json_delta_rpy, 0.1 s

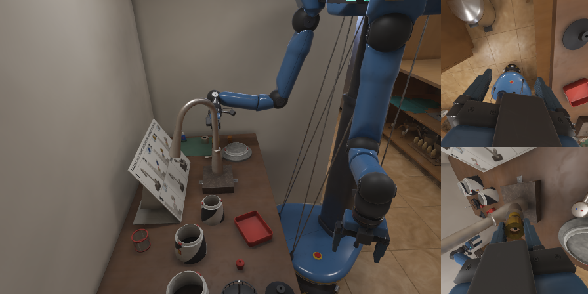R 519 -185 163, 20 68 -71, -20 -68 -70, 39. L 331 520 146, 0 0 -100, 78 -62 0, 94. Base. Camera 803 867 780, -24 -82 -51, -95 30 -4

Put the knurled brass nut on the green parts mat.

{"right": {"position": {"x": -0.9, "y": -3.4, "z": 4.0}, "grip": 0.00}}
